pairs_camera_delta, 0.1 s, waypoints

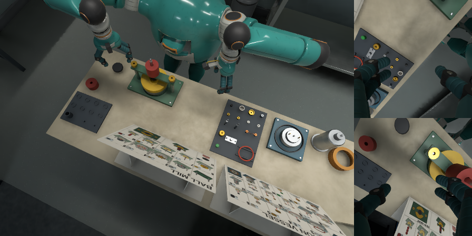R -239 -228 794, 1 34 94, 95 -29 10, 73, tips 0 -46 145, 12 45 146, -12 45 147. L 163 -147 771, 0 34 94, -19 -93 33, 73, tips 0 46 145, 12 -45 146, -12 -45 146. Base. Camera 917, 0 -34 -94

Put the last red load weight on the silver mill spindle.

R: position x=-27 y=+4 z=+10 rotation rx=-0.2 ry=-0.9 rz=-1.2 grip=+1 thumb thumb_x=+0 thumb_y=-1 thumb_z=+0 index index_x=+0 index_y=+0 index_z=+0 middle middle_x=+0 middle_y=+0 middle_z=+0 | L: position x=+0 y=+0 z=+0 grip=+1 thumb thumb_x=+0 thumb_y=+1 thumb_z=+0 index index_x=+0 index_y=+0 index_z=+0 middle middle_x=+0 middle_y=-1 middle_z=+0 | base forward=+0 left=+0 turn_left=+0.0
